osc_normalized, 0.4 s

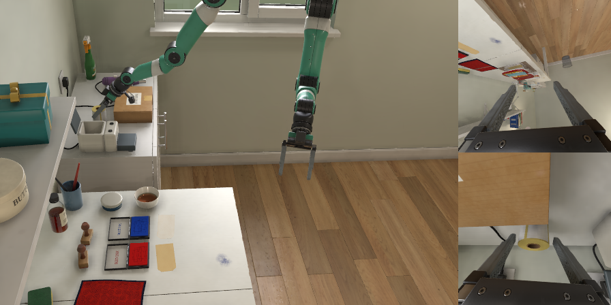R 61 -704 53, 7 -63 -78, 99 11 0, 80. L 535 200 239, 84 0 -54, 0 100 0, 80. Base. Camera 1762 169 1169, -80 -12 -58, -19 98 6

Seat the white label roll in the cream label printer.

[0.000, 0.000, -0.038, 0.000, 0.000, 0.000, -1.00, 0.000, 0.000, -0.041, 0.000, 0.000, 0.000, -1.00, 0.000, 0.000, 0.000]
